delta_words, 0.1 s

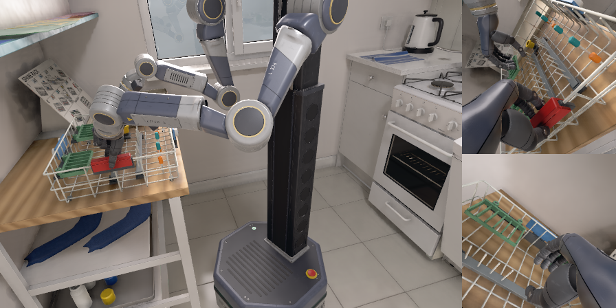R -424 377 874, -17 99 -5, -95 -17 -27, 36, tips 15 21 124, 21 72 125, 4 72 125, -12 73 122, -27 75 110. L -354 392 677, -33 94 -4, 27 5 -96, 13, tips 14 -31 124, 26 -59 126, 1 -60 124, -10 -43 56, -22 -41 51. Base. Camera 1328, -3 50 87, 100 6 0

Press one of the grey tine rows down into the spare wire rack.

R left 1 tipaway 0 open 1t500500500m500500501r500500500l500500500 L right 1 down 13 near 1 tipright 1 close 13t506459479i493523490m503518491r500500500l501500500 B500500500
